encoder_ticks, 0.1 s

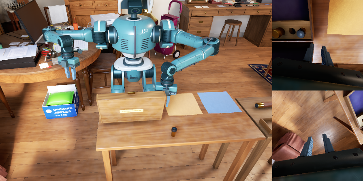R joints 90 95 -78 132 -86 96 -118, 304 -380 951, 8 -3 -100, 42 91 0, 30. L joints 94 40 -102 106 -96 74 -126, 469 145 859, 13 -4 -99, 22 98 -1, 23. Torso joints 331. Base. Camera 1253 -58 1529, -81 5 -59, 6 100 0
3069,3130,1163,3555,1067,3146,707,30,3117,2504,883,3249,958,2896,612,23,331,0,0,2048

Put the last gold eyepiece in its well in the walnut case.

3069,3129,1163,3554,1067,3146,706,30,3124,2526,873,3164,1006,2907,513,33,330,0,0,2048
